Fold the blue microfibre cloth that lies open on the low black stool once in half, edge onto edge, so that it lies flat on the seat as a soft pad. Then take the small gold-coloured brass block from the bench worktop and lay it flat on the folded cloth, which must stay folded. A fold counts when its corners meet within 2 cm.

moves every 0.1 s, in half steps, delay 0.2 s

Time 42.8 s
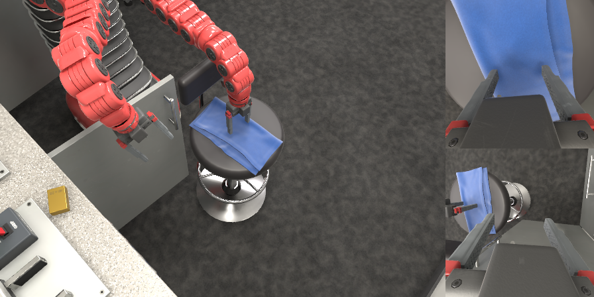C561 R463711369536593505427531440080e423653413 L522775427505600494421500438070e485694467

L514496470488500490500
L522498447479498480500
L531498433474498475497
L535502423469498470500
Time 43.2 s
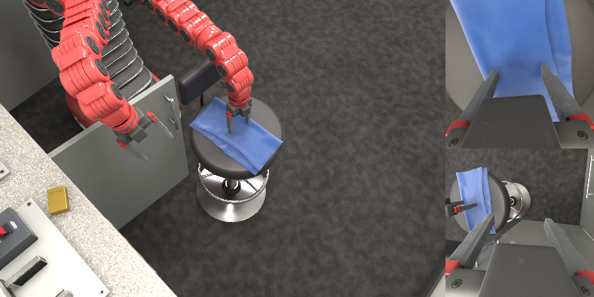C561 R463711369536593505427531440080e423653413 L523775425508599491421501438067e485695467

L537504421467500469497
L536512425465502469500
L535514431467504471497
L529514444470504476500
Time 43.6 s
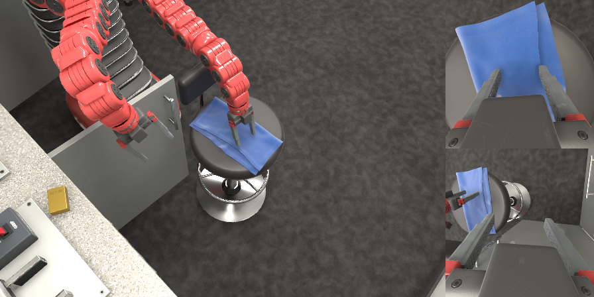C561 R463711369536593505427531440080e423653413 L529775412523594476422503437061e481700466

L520510459475502481497
L513504476
L504500491491500492497
Le498508500
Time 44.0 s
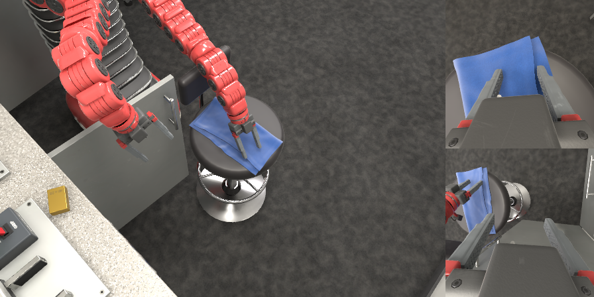C561 R463711369536593505427531440080e423653413 L534778402535585460422503438055e480705466

L498496502498500498497
hold
L499498504500500500497
hold
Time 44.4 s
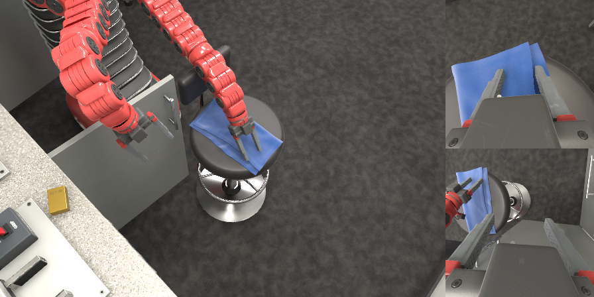C561 R463711369536593505427531440080e423653413 L535779400538582457422504438049e479708467

L498500502498500500500
L498504502
L500510502496500497500
L498514500496500497503e506500499
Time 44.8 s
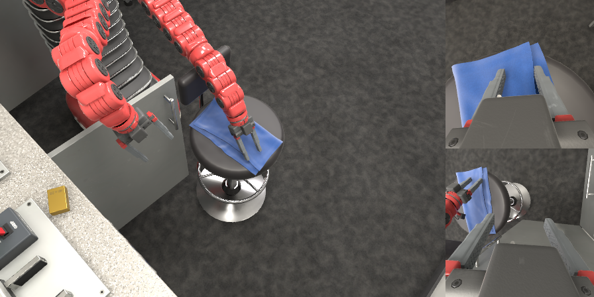C561 R463711369536593505427531440080e423653413 L535779400538582457422504438046e479707467

L498514502e508500499
L498510502498502500500e513490498
Le508490499
L498498502
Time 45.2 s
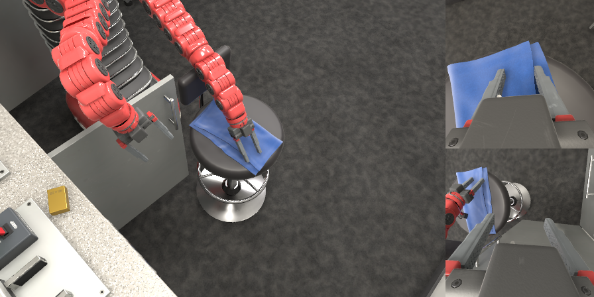C561 R463711369536593505427531440080e423653413 L535782400539581456422504438049e479708467

L495500505500500500500e500498500
hold
hold
hold
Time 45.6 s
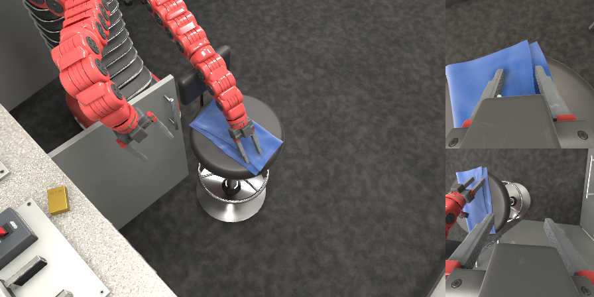C561 R463711369536593505427531440080e423653413 L536782399539580455421504438049e480707466

hold
L499498508500500500497
L502498511e507498503
L506498511e511498506
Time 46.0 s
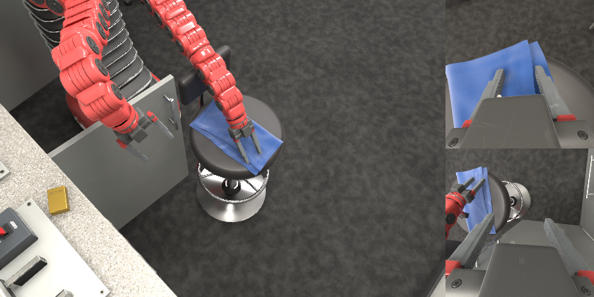C561 R463711369536593505427531440080e423653413 L536782399539580455421504438049e480706466

L510498514500498500497e511506506
L508498512e509508506
L508498514500500500497e509508508
L510498514e511510508
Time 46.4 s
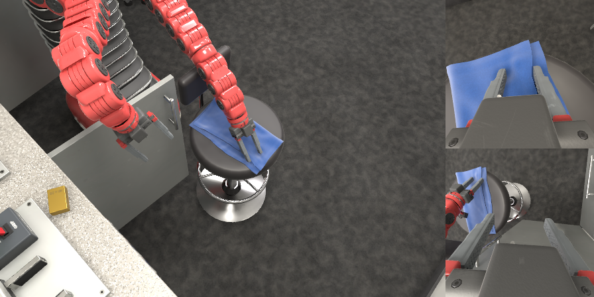C561 R463711369536593505427531440080e423653413 L537782400539580455422504438043e482704466

L510498512500500502497e512512514
L506498509e508514510
L503498507500500500497e503512505
L503494507e502504502
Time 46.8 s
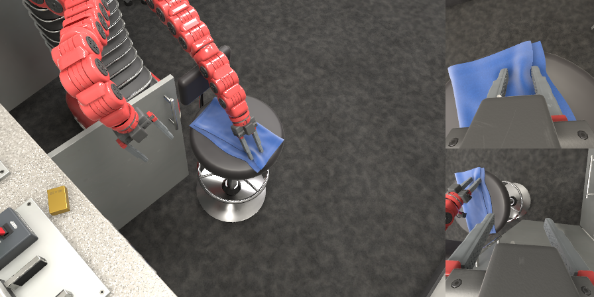C561 R463711369536593505427531440080e423653413 L538782402539580455422504438036e483703467

L501492506500500500497
L499486506501500504500
L495480503501500506497
L490472498502500509500
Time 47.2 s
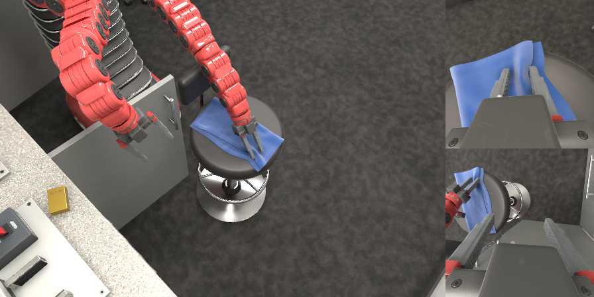C561 R463711369536593505427531440080e423653413 L539782403539580455422504438031e484701466

L487466495504500509497
L484470497504500509500
L486476497505500507497
hold
